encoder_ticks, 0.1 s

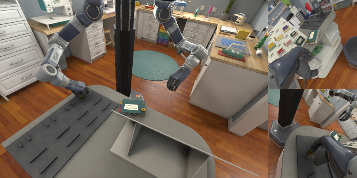R joints 87 52 -91 83 88 -94 -105, 337 -335 32, 0 0 -100, -21 98 0, 13, tips 15 31 124, 23 60 125, 6 58 125, -10 40 60, -21 39 55. L joints 80 44 -82 102 76 -82 -54, 404 230 104, 0 0 -100, -37 93 0, 41, tips 15 -19 124, 21 -75 125, 4 -74 125, -12 -75 121, -28 -76 109. Torso joints 567. Base. Camera 901 -167 597, -70 20 -69, 21 97 7
3038,2636,1011,2988,3045,981,855,13,15,31,124,23,60,125,6,58,125,-10,40,60,-21,39,55,2961,2553,1113,3207,2908,1117,1432,41,15,-19,124,21,-75,125,4,-74,125,-12,-75,121,-28,-76,109,567,0,0,2048

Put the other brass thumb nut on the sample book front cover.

3040,2644,1022,3003,3053,968,869,0,17,49,118,22,51,122,5,52,122,-10,41,57,-21,40,53,2961,2553,1113,3207,2908,1117,1432,40,15,-19,124,21,-74,125,4,-74,125,-12,-75,121,-28,-76,109,567,0,0,2048
